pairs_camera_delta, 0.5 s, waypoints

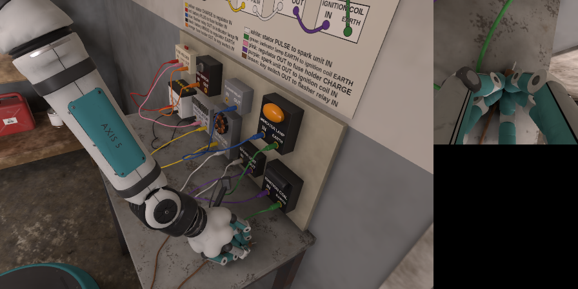R 52 221 606, 61 49 62, 6 75 -66, 8, tips 0 -13 146, 9 -3 144, 8 9 146, -5 10 146, -10 -5 145. Base. Camera 553, 5 -80 -59

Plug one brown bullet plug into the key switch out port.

position x=-2 y=-7 z=-8 rotation rx=+0.0 ry=-0.4 rz=-0.4 grip=-8 thumb thumb_x=+0 thumb_y=+4 thumb_z=-2 index index_x=-4 index_y=+2 index_z=-2 middle middle_x=-4 middle_y=-4 middle_z=-4 ring ring_x=+1 ring_y=-5 ring_z=-3 little little_x=+4 little_y=+3 little_z=-3 | base forward=+0 left=+0 turn_left=+0.0
